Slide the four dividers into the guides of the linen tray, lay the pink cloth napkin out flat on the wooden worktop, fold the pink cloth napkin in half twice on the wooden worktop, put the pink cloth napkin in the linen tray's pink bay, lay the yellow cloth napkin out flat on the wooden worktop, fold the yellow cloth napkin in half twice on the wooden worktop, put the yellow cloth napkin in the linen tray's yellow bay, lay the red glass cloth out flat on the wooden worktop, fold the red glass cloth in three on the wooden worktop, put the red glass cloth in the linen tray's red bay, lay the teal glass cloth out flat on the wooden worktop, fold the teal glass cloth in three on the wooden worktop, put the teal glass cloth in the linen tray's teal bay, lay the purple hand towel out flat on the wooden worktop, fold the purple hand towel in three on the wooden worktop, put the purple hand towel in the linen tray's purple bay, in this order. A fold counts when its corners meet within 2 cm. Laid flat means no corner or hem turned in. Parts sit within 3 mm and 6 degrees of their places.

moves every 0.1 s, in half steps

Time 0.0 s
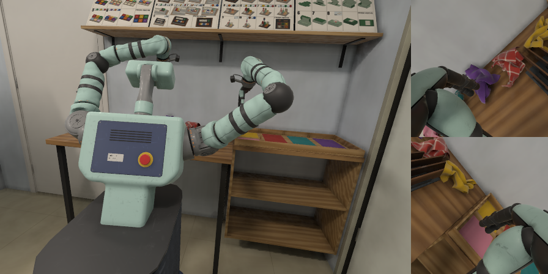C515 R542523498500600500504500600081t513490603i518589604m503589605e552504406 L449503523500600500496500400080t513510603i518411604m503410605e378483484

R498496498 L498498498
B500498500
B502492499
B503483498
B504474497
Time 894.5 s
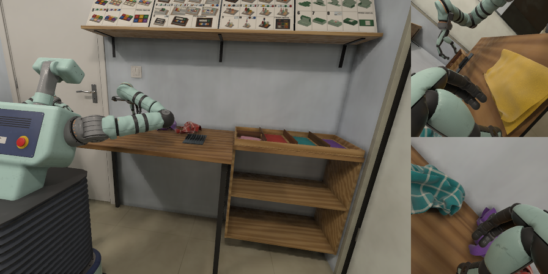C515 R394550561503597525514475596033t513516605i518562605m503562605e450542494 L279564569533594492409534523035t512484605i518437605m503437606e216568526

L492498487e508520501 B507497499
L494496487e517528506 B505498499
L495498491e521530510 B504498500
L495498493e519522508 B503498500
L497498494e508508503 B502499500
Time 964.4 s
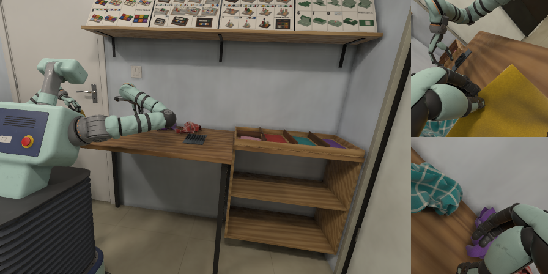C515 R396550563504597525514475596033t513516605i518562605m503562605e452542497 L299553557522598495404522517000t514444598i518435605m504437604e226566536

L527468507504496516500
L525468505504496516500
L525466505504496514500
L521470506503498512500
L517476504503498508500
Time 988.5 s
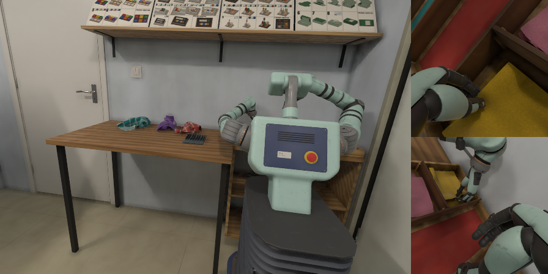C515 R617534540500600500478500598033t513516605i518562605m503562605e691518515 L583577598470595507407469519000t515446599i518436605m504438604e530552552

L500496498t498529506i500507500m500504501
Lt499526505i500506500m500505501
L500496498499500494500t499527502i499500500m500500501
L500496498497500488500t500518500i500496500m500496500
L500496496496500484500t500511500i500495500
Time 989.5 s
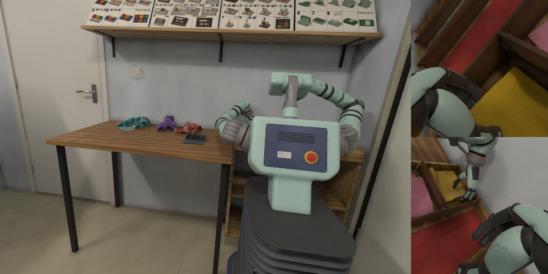C515 R617534540500600500478500598033t513516605i518562605m503562605e691518515 L584576598491600502402491520033t513484604i518438605m504438605e526557551

L500488496497500488500
L500488496499500490500
L500486496499500490500
L500486498499500490500
L500488498499500492500
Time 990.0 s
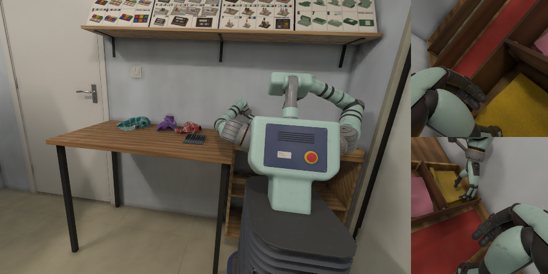C515 R617534540500600500478500598033t513516605i518562605m503562605e691518515 L585574598502600500402502520034t513484604i518438605m504438605e524558551

L498490496
L498492496500500498500
L500494498
hold
hold
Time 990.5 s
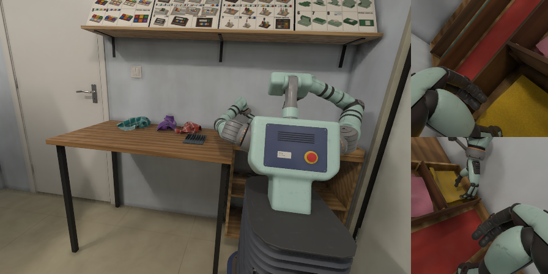C515 R617534540500600500478500598033t513516605i518562605m503562605e691518515 L585573598504600500402504520034t513484604i518438605m504438605e524558551

L497484494
L493472493500500502500
L491462491
L491458491500498504500
L487456490501498506500
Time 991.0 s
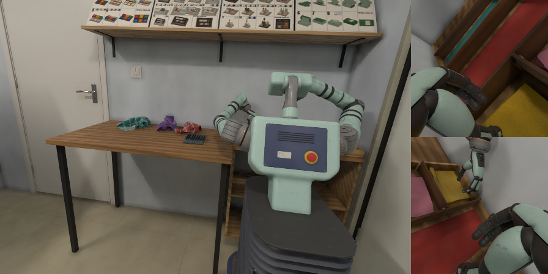C515 R617534540500600500478500598033t513516605i518562605m503562605e691518515 L583565597501600500402501519034t513484604i518438605m504438605e523554551

L484456486501498506500
L482456484500498504500
L480456484500496504500
L478456483501498506500
L478458483501498506500
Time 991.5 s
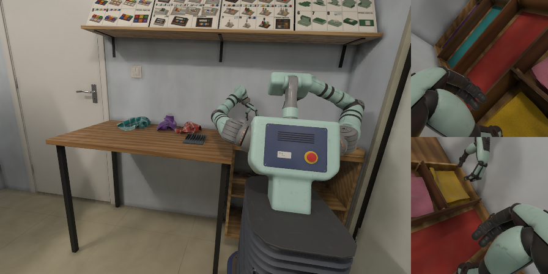C515 R617534540500600500478500598033t513516605i518562605m503562605e691518515 L577553593496600501402496517034t513484604i518438605m504438605e519546550

L480458482501496506500
L482462484501496506500
L484466486
L489474489500498502500
L493484495
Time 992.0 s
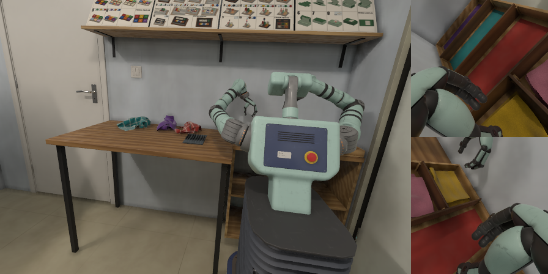C515 R617534540500600500478500598033t513516605i518562605m503562605e691518515 L573545590492600502401492514034t513484604i518438605m504438605e515539549

hold
hold
L500496496
hold
L498496496500496500500
L495496495502490500500
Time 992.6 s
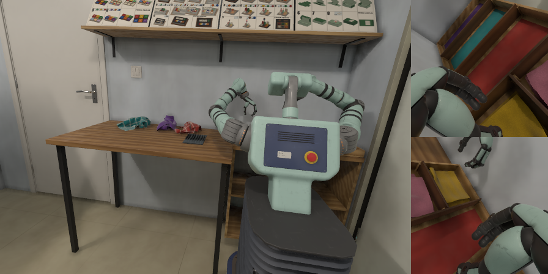C515 R617534540500600500478500598033t513516605i518562605m503562605e691518515 L573545590492600501401492512034t513484604i518438605m504438605e515539549

L493494493502482498500
L491494493502472496500
L489494491502468498500
L487494492502466498500
L489492491503466496500m500499500
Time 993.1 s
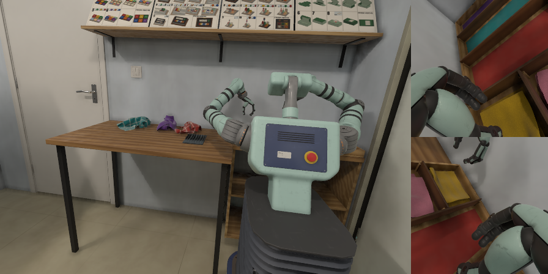C515 R617534540500600500478500598033t513516605i518562605m503562605e691518515 L570544589494600502402495484034t513484604i518438605m504438605e507540547

L489492491503466496500
L489494491502466496500
L491494491502468496500e481508492
L491494491502468498500i500499500
L489496491502466498500
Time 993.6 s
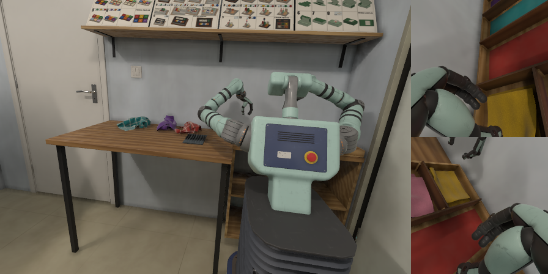C515 R617534540500600500478500598033t513516605i518562605m503562605e691518515 L567543587497600503412498453034t513484604i518437605m503437605e499541543

L489494491502466498500t500501500
L489494491502468496500
L489496493503468496500m500499500
L489498493504466498500
L491498491502466498500t500501500i500499500
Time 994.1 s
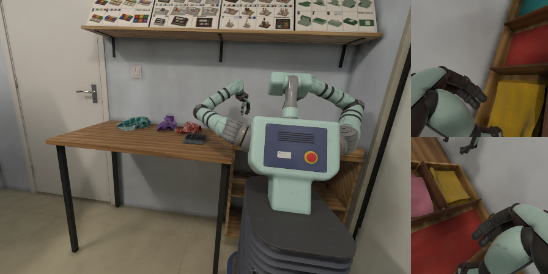C515 R616534540500600500478500598033t513516605i518562605m503562605e691518515 L564543586499600504431502427036t513485604i518437605m503436605e492538539

L491498491502466496500
L489498491502466496500
L489498491502468498500
L489498491504468498500t500501500i500499500m500499500
L491498491504466498500
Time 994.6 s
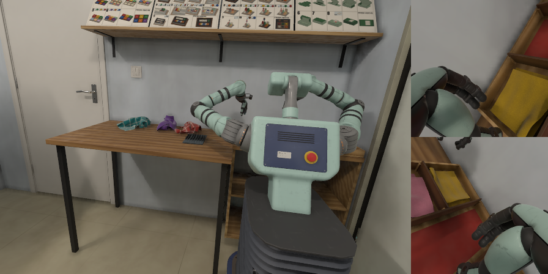C515 R616534540500600500478500598033t513516605i518562605m503562605e691518515 L561544584500600506455506411037t513486604i518436605m503436605e489535536

L491498491502466498500
L489498493502466498500
L491496493502470498500
L493496493502478498500
L497498494502486498500
